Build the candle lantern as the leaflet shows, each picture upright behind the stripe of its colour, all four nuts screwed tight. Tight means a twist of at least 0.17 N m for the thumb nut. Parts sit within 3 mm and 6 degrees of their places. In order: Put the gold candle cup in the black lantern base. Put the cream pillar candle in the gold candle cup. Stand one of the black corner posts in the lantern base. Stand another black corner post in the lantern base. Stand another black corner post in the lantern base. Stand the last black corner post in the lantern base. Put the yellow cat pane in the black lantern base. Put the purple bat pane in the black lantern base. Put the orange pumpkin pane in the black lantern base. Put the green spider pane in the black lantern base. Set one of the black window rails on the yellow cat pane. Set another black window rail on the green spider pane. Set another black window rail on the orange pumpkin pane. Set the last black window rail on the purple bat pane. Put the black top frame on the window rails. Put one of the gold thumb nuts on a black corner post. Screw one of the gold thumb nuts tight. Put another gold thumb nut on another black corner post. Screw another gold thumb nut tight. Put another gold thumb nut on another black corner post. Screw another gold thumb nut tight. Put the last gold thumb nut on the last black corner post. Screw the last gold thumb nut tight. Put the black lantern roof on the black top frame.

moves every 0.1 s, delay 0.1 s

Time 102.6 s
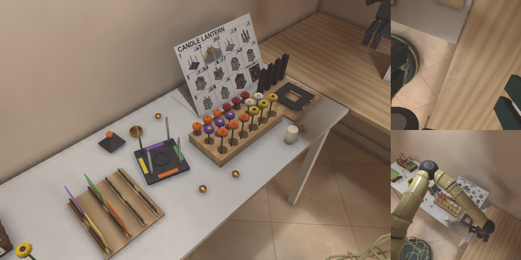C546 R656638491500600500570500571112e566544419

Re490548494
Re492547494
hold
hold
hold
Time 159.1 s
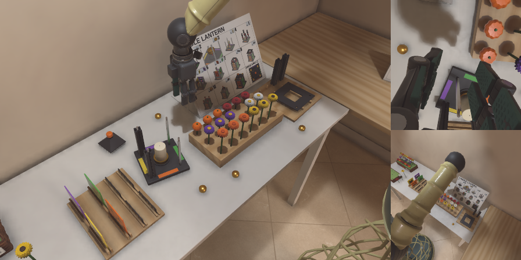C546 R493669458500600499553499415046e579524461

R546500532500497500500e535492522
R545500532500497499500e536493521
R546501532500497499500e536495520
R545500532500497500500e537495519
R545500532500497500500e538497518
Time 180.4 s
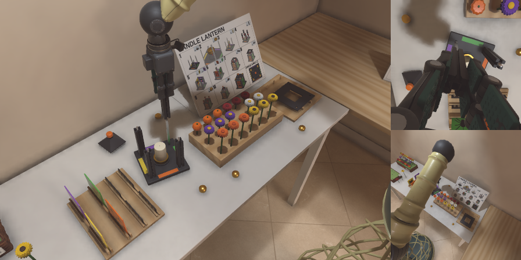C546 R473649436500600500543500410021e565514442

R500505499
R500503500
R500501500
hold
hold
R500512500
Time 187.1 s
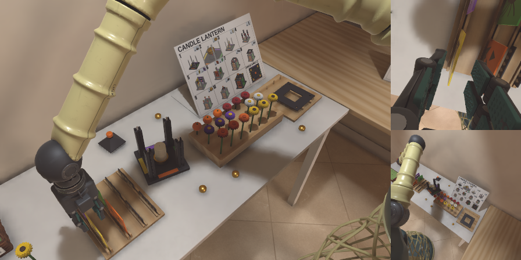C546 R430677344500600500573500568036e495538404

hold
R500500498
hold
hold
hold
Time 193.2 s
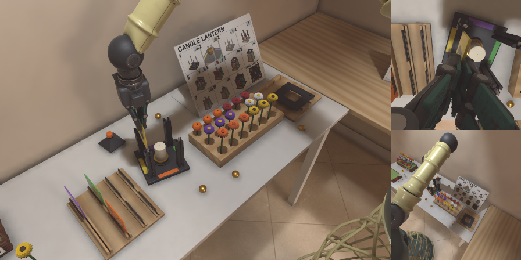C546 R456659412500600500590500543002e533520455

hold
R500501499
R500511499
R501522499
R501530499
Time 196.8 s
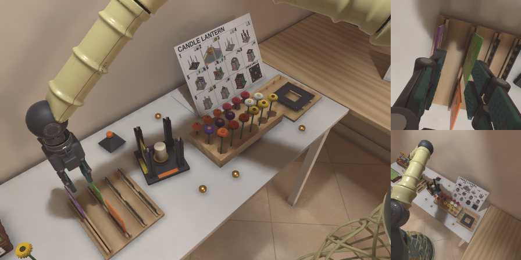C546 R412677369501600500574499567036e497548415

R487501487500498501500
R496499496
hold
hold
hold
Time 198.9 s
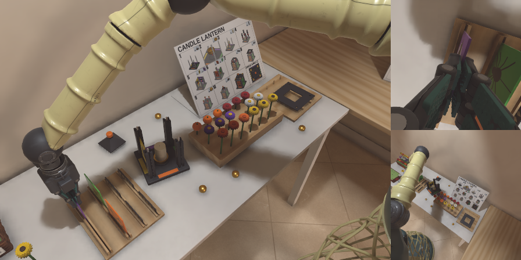C546 R409691366500600500573500568002e494558409

R500475500
R501475498
R500476499
R500479500
R500487500
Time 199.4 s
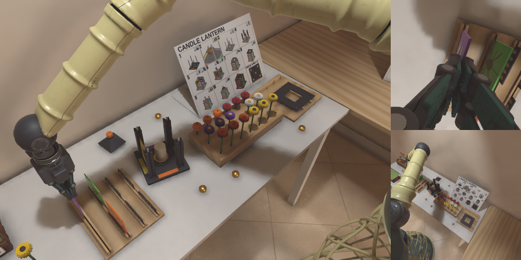C546 R409678365500600500573500568002e496550412

hold
hold
R500500500
R501498500500501500500
R506489506500505500500
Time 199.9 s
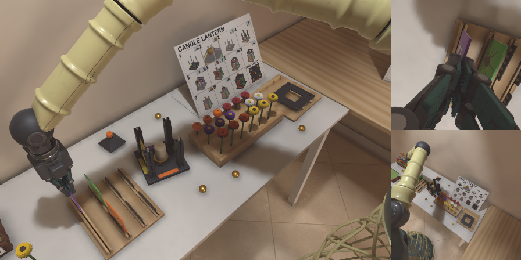C546 R409676366500600500573500568002e496549412

R511479513500510500500e508477511
R518470520500517500500
R524467526500524500500
R528469532500528499500
R531473537500530499500
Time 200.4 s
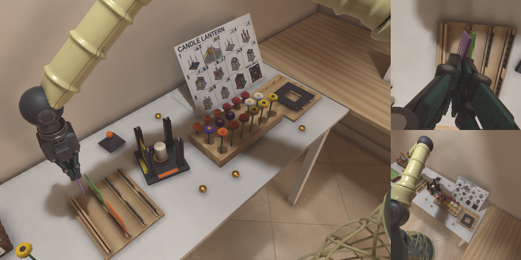C546 R418663376499600500590501543002e505532423

R532481538500532499500e525468524
R533486538500533499500e524471521
R533487539500534499500e525473520
R533487540500534499500
R533488540501534499500
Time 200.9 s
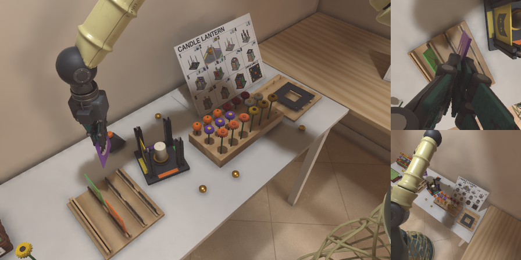C546 R435654397499600499598501483002e519515436

R532490540501535499500
R532493539500535499500e523478512
R533496539500535499500
R534499539501534499500
R532504537501532499500
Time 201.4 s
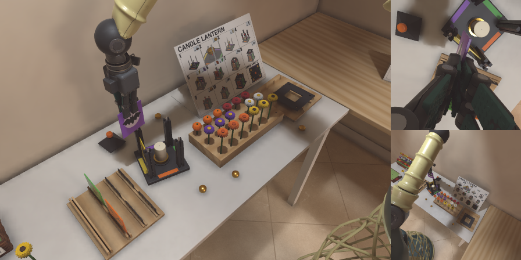C546 R452650419500600500567500426002e533504444

R522512526500522500500
R511517514500512500500e496503498
R503514505501505499500e492503494
R500507500
R500502499
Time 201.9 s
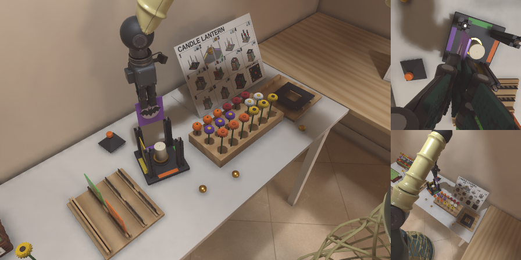C546 R460657429500600500543500410002e533504445

R501501500
hold
R499500499
hold
hold
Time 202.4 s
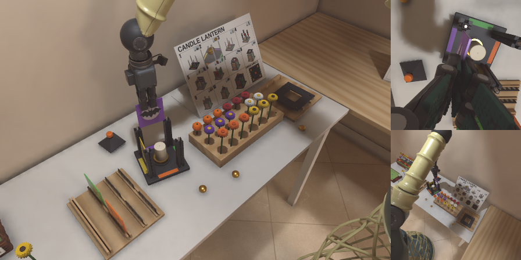C546 R460657429500600500543500410002e533505445

hold
hold
R501501500
R501502500
R501504500
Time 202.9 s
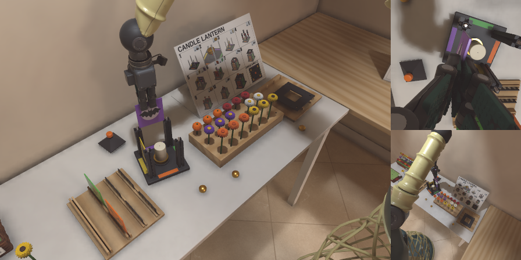C546 R460658430500600500543500410002e533505445

R500505500
R500503500
hold
hold
hold
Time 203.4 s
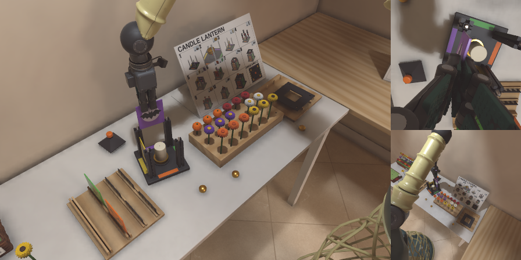C546 R460659430500600500543500410002e532506445

hold
R500511499
R501522499
R501531499
R501535500e483523497
R501537501e483524496
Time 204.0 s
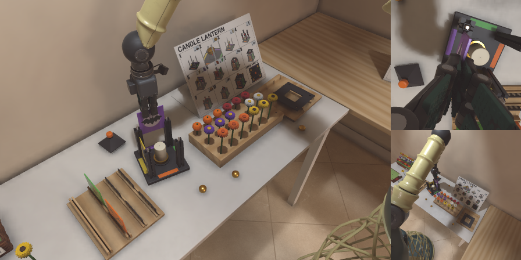C546 R460670430501600500543500410002e526514444

R501536501e484525497
R500534500e484525496
R499530500e485523495
R500522500e490516496
R500512499500500501514e494509497
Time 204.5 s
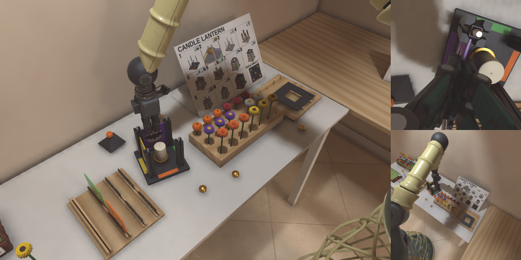C546 R460688430501600500543500410002e519527442

R500504499500500501512e497503498
R500501499
hold
hold
R500499499
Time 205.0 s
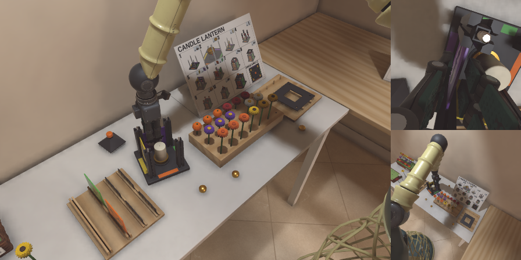C546 R460691430500600500543500410018e518528442

hold
hold
hold
R500486500
R500472500
R500460500
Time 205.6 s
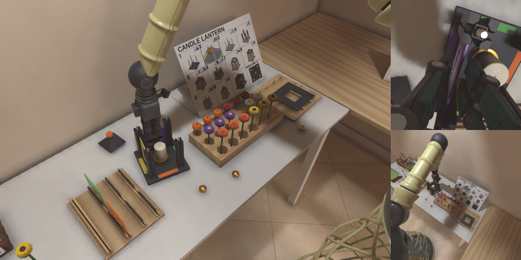C546 R460685430499600500543500410018e520523443

R499456496500501499518e516470501
R494466480500509499500
R489481461500519499500
R486493451500524499500
R484498449500525500500e471490448
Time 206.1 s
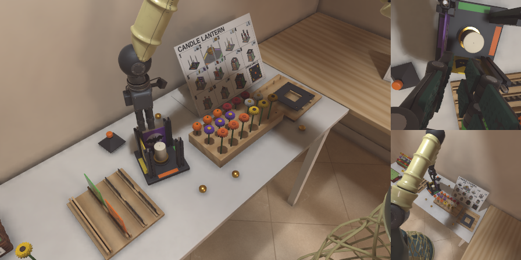C546 R456670416500600500521500402018e519511432

R485500448500526500500
R485500446500526500500e476497452
R485502446500526500500e480502460
R485505446500526500500e482506464
R486507446500525500500e483509467
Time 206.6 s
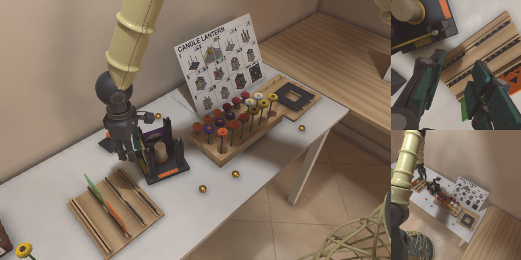C546 R448672387500600500472500404036e506510406

R487508449500525500500e484510468
R487508449500526501500e486511470
R486507450499525501500e487512471
R488507459499521500500e489512475
R491506469500516500500e492508478
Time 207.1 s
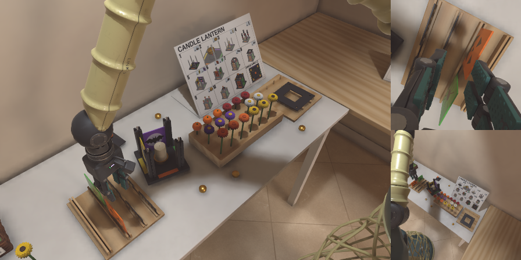C546 R441676361500600500432500427036e498516389

R496504483500509501500
R499500495
hold
hold
hold
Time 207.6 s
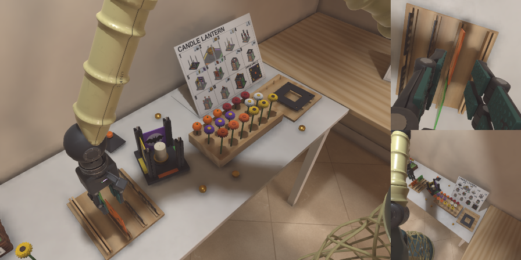C546 R440677356500600500426500432036e497517385

hold
R500509499500500500486
R501518500
R501524501
R500525501500499500500
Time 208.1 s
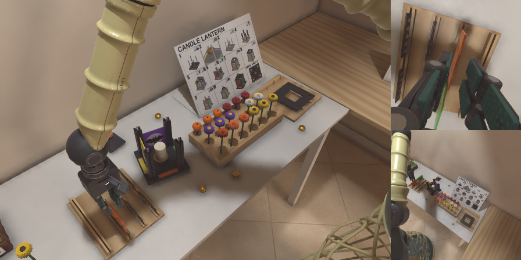C546 R440683357500600500426500432022e495522385

R500523500
R501518500500500500500
R501510500
hold
R500499499
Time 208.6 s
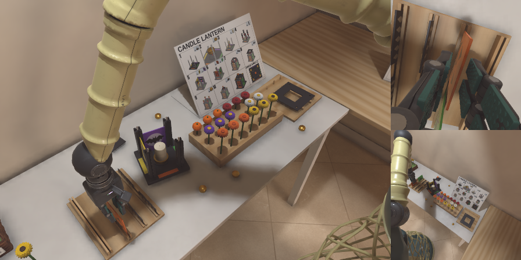C546 R440692357500600500427500432022e493529384

R500499499500500500478
hold
hold
hold
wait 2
R501490499
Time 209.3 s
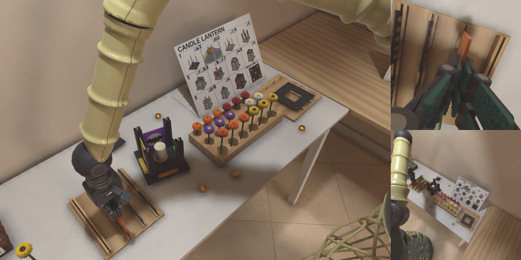C546 R440691357500600500427500432002e493529384

R501481499
R500475499
R501474499e508479502
R500476500
R500481500
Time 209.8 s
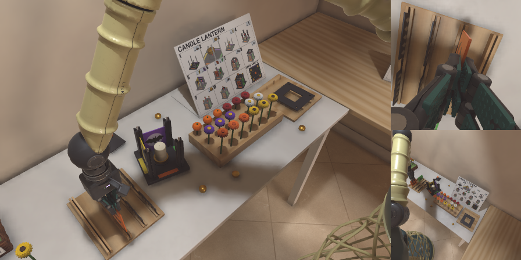C546 R441680356500600500427500432002e497519385

R500489500
hold
hold
hold
R506493509500493500500
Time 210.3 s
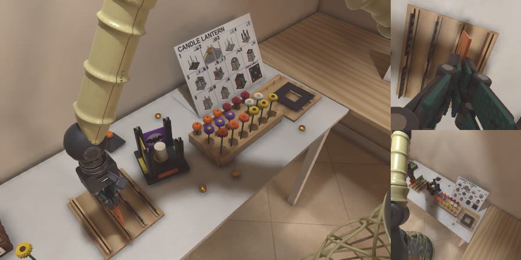C546 R440677356500600500427500432002e497517386

R513486520500485500500
R519479530500479500500
R524475536500475500500
R525472537500472500500e527477547
R525473536500472499500e530479548
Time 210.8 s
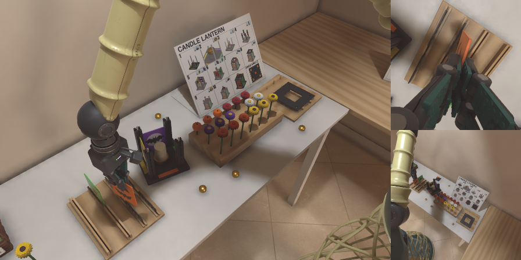C546 R449667371499600500455500411002e508507406

R525474537500472499500e532484549
R525475539500471499500
R524477540500471499500
R524481542501471500500
R526487543501470500500
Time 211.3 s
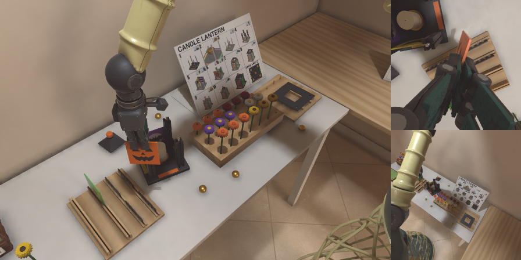C546 R462653392500600500508500400002e527500434

R527494539500471499500e535504544
R519507526500480499500e518508526
R508517512501491499500e500511508
R501515503501497499500
R499507500
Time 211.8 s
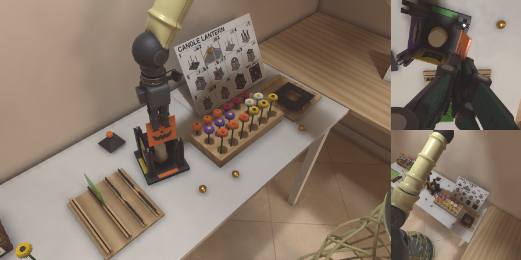C546 R472656406500600500543500410002e535505447

R501502500
R502501500500500501500
hold
R498500498
hold
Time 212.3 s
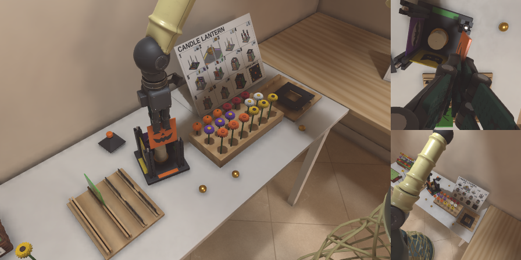C546 R472657407500600500543500410002e535505447

hold
hold
hold
R501500499
R502501499
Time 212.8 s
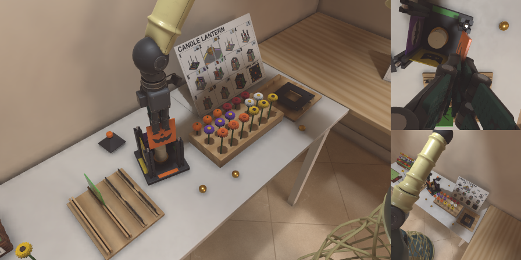C546 R471657406500600500543500410002e534505447

R502504500
R501505500
R500504500
hold
hold
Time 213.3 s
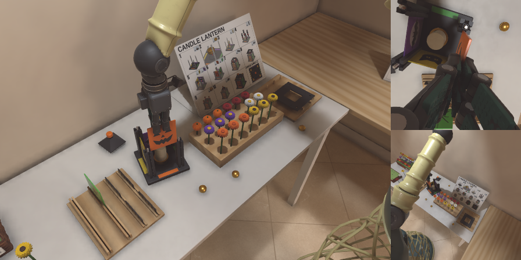C546 R472659407500600500543500410002e534506446

hold
hold
R500511499
R500522499
R499531500
R499535501
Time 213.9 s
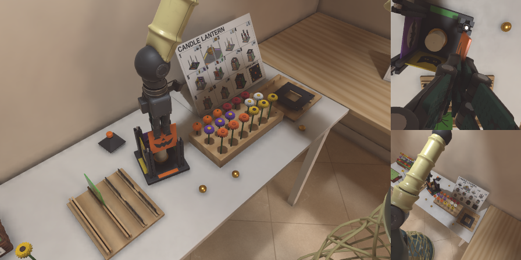C546 R472666406500600500543500410002e529511445

R500537500e477521488
R500537500e477521487
R499535500
R499530500
R500521500
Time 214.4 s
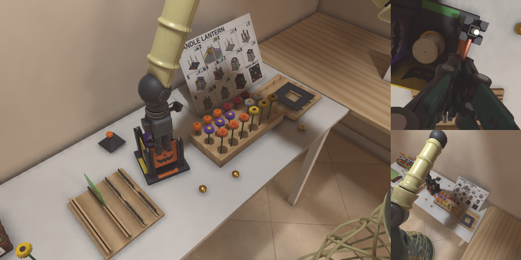C546 R471686406501600500543500410002e518523440

R500512499500500500514
R500505499500500500512
hold
hold
hold
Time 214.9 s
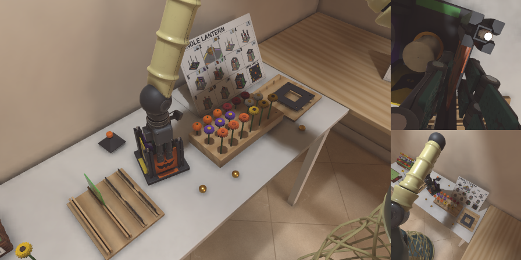C546 R471691406500600500544500410018e516526439

hold
R500485500
R500470500
R499457499500501500500
R495453497501504500518e519470504
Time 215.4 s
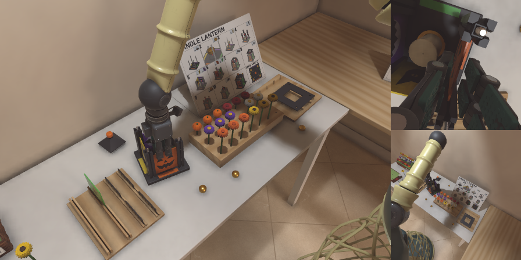C546 R471682406500600500543500410018e522519442

R477466487501516500500e501480488
R458485477500529500500e481496473
R448499473500535499500e471507465
R447504472500536499500e468512461
R448505472500536500500
